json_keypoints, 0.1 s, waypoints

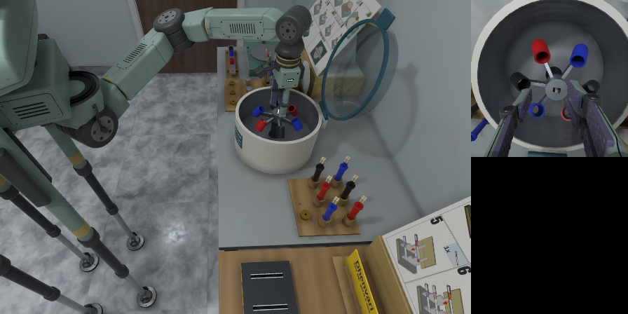R 758 -68 188, 1 0 -100, 24 97 1, 50. Base. Camera 373 -624 732, 25 59 -77, 92 -38 1
{"arm": {"points": [756.9, -68.4, 308.2, 749.9, -101.9, 188.0, 766.3, -34.0, 188.5]}, "base": [0.0, 0.0, 0.000]}

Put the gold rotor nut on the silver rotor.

{"arm": {"points": [754.9, -99.9, 318.2, 756.9, -134.8, 198.1, 754.9, -64.3, 198.4]}, "base": [0.0, -0.2, 0.000]}
